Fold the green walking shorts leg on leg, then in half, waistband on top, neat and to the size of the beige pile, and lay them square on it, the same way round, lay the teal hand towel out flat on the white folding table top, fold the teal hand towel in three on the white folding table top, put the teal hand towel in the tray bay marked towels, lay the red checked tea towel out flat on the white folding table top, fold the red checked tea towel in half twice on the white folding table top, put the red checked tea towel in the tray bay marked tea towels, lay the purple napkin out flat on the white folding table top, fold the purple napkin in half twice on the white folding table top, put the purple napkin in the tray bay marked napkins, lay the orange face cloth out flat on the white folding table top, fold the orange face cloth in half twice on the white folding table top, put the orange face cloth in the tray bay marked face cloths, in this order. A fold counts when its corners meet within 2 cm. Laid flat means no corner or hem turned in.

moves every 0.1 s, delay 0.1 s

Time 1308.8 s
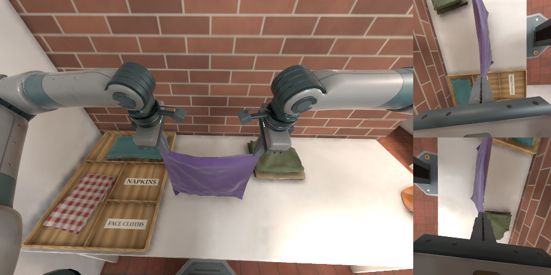C546 R540602329501597522503478597001e623541314 L462601332500598522497522403002e379548323 E502545

hold
hold
hold
R500502493 L500502492
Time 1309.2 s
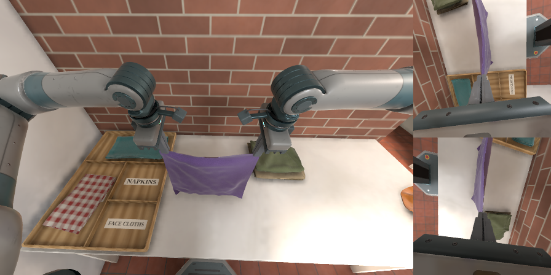C546 R540602329501597522503478597001e623541314 L462601332500598522497522403002e379548323 E502545

R499506487 L499507487
R499513485499500500500 L499514484499500500500
R498520488498500500500 L499521488498500500500
R499529500497500500500 L499529498497500500500
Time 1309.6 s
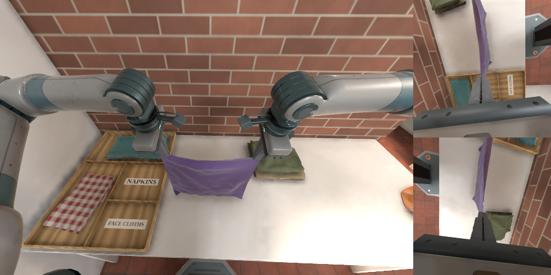C546 R540604326501598522503478598001e623542315 L462604329500598522497522403002e379549324 E502545

R501536512495500501500 L499536511495500500500
R502541524494500501500 L499541522494500500500
R503543532494500501500 L500544530494500500500
R503545536494500500500 L501546534494500500500
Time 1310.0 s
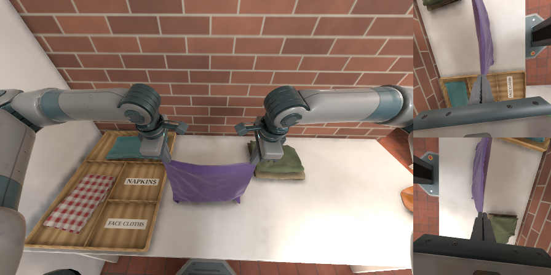C546 R540617332500599516503484599001e624552315 L462617334500599516497516401002e378559323 E502545

R502545538494500500500 L501547537494500500500
R501546540494500500500 L501548540494500500500
R501546542494500500500 L500547542494500500500
R502548542494500500500e487524508 L501545544494500500500
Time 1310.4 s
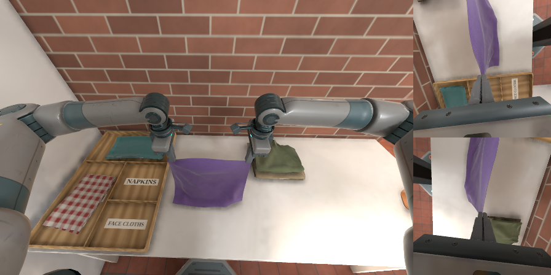C546 R540630342501600509503491600001e623559316 L462630344500600509497509400002e379566323 E502545

R502548542494500501500 L501544545494500500500
R502547542494500501500 L501544545494500500500
R502545543493500501500 L501544544493500500500
R502544544493500500500 L500544543493500500500e528518511
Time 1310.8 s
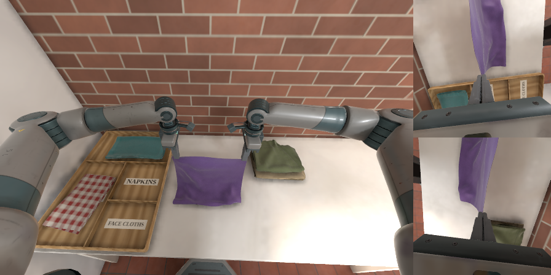C546 R541646357500600500503500600001e616568319 L462646360500600500497500400002e385575325 E502545

R502543546493500500500 L500544543493500500500
R502543546493500500500 L501544543493500500500
R501541545493500500500 L502542542493500500500
R500536538494500500500 L503536538494500500500
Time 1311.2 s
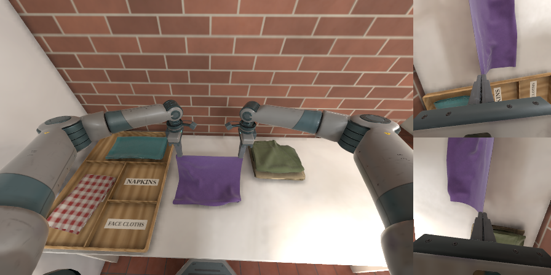C546 R542661372500600490503510599001e605576324 L463661374500600490497490401002e396581329 E502545

R500528530495500500500 L503528530495500500500
R500518518 L502517519
hold
hold
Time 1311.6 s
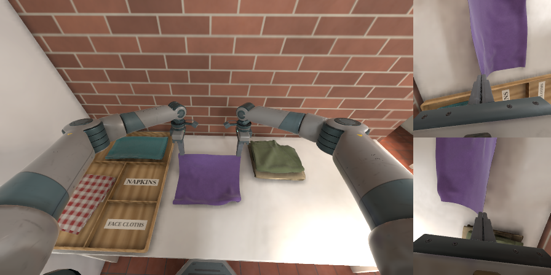C546 R542668379500599485503515599001e597580326 L463668381500599485497485401002e404584330 E502545

hold
hold
hold
hold
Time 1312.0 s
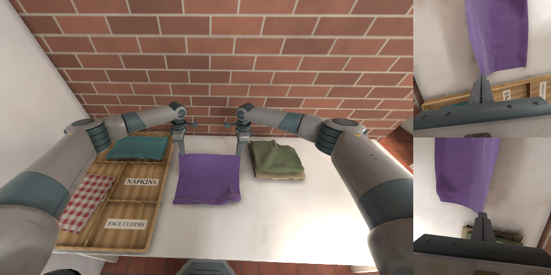C546 R542669380500599486503514599001e597580327 L463668382500599486497486401002e405585331 E502545

hold
R500498499
R500498500
hold
hold
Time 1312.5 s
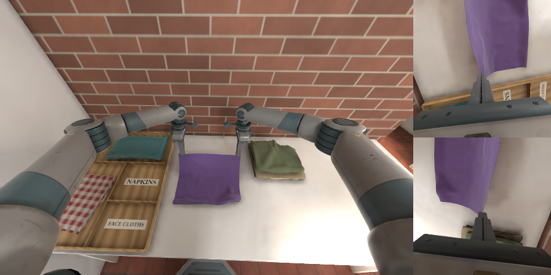C546 R542669380500599486503514599001e596580327 L463668382500599486497486401002e405585331 E502545

hold
hold
R500499498
R500499497 L500499497 B501500500
R500499495 L500499495 B503500500
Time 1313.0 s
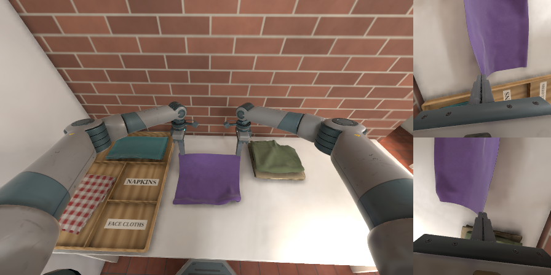C546 R542668380500599486503514599001e596580327 L463668382500599486497486401002e405585331 E502545

R500499493 L500500493 B505500500
R500499490 L500500491 B508500500
R500499488 L499500488 B510500500
R500499485 L499499486 B511500500
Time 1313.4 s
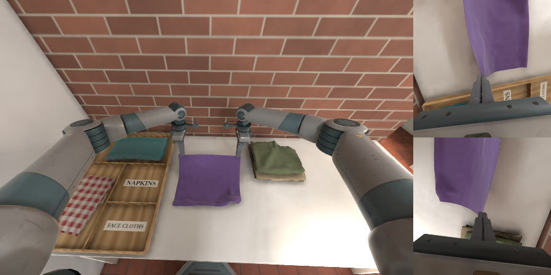C546 R542668378500599486503514599001e597581326 L463668380500599486497486401002e404585331 E502545

R500499483 L500499483 B512500500
R500499480e509499497 L500498480 B514500500
R500499479 L500498479e491500497 B515500500
R500499478 L499499478 B515500500
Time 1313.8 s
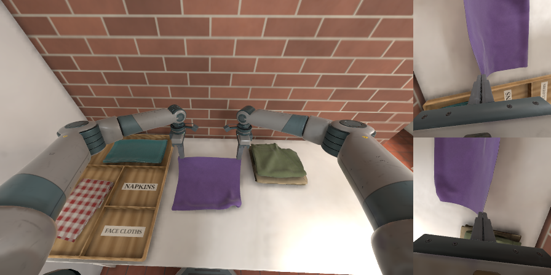C546 R542668372500599486503514599001e602580325 L463668374500599486497486401002e399585329 E502545

R499499477 L500499478 B516500500
R499499476 L500499476 B516500500
R499499476 L500499476 B516500500
R499499477 L500499477 B515500500
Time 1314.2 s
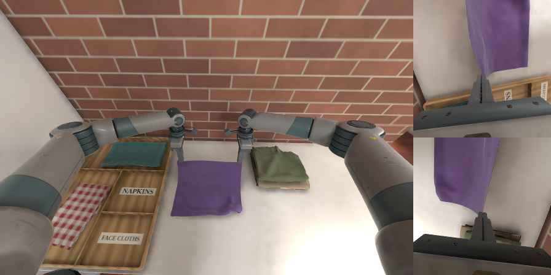C546 R542668366500599486503514599001e605580322 L463668368500599486497486401002e396585327 E502545

R500499478 L499499478 B515500500
R500499480 L499499480 B514500500
R500499482 L499499482 B512500500
R499499484 L500499484 B510500500
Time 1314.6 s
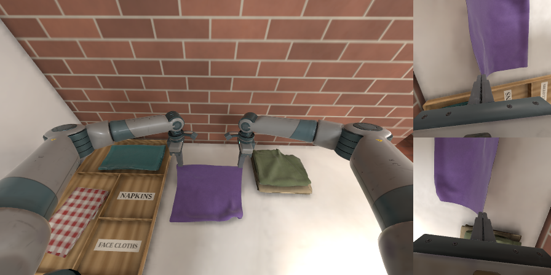C546 R541668360500599486503514599001e608580320 L463668362500599486497486401002e393586325 E502545

R500499485 L500499485 B508500501
R500499488 L500499488 B507500501
R500499491 L499499491 B505500500
R500499494 L500499494
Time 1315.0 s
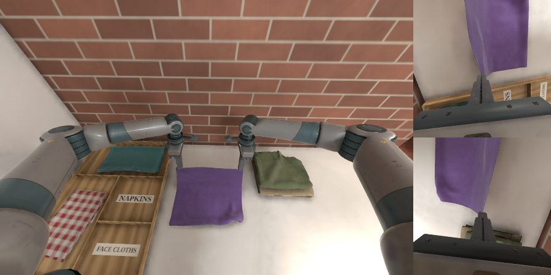C546 R541668356500599486503514599001e611580320 L463668358500599486497486401002e391586325 E502545

hold
hold
hold
hold
